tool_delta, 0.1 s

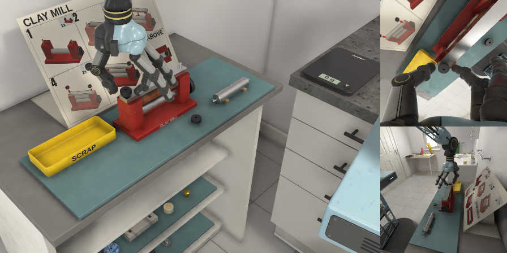R -149 587 867, 0 100 0, 99 0 -10, 38, tips 0 -32 176, 30 111 167, 0 30 178, -30 110 168. Camera 736, 1 63 77, 100 -1 0

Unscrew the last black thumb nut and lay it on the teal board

R499501500500500516501t500500500i500513491m500500500r500512491
